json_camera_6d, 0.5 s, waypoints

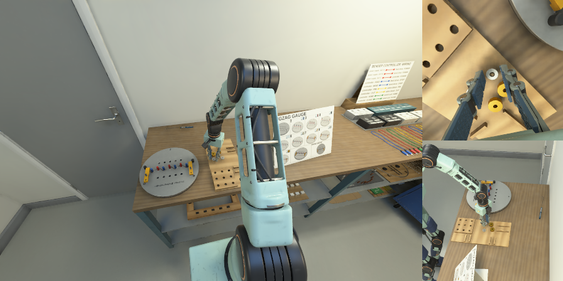R 15 99 859, 0 72 69, -94 -23 24, 31. Base. Camera 694, 0 -72 -69
{"arm": {"position": [0.015, 0.099, 0.859], "rotation": [-0.329, 0.652, -0.683, -0.944, -0.227, 0.238], "gripper": 0.031}, "base": [0.000, 0.000, 0.000]}

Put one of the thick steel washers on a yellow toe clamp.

{"arm": {"position": [0.016, 0.100, 0.859], "rotation": [-0.329, 0.652, -0.683, -0.944, -0.227, 0.237], "gripper": 0.009}, "base": [0.000, 0.000, 0.000]}
